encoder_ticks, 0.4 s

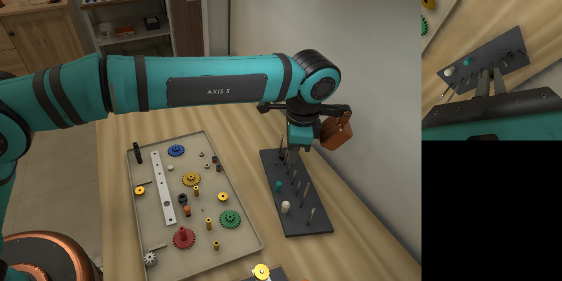R joints -4 29 69 0 82 24, 936 59 884, 0 0 -100, 35 94 0, 11. Camera 673 -363 1381, 10 72 -69, 98 -18 -4
2005,2372,2834,2050,2982,2321,11

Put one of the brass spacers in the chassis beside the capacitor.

2005,2373,2844,2051,2972,2320,0
